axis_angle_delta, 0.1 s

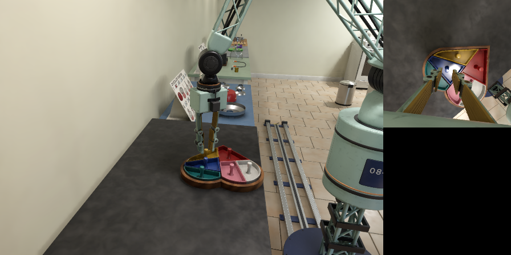R 168 -670 126, 0 0 -100, -62 79 0, 36. Base. Camera 1123 -543 646, -89 -18 -42, -20 98 1

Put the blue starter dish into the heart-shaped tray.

position: -0.2 0.2 2.9; gripper: 7.6
base: 0.0 0.0 0.0
